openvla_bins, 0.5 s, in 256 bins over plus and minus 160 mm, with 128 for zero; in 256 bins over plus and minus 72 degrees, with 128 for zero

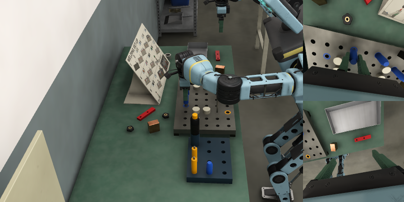R 389 -424 2115, 7 81 58, 12 -59 80, 110. L 166 -23 1827, 7 81 59, 12 -59 80, 24. Base. Camera 1165, -7 -81 -59

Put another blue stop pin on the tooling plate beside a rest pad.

128 128 128 128 128 128 255 129 135 133 128 128 128 35 128 128 128
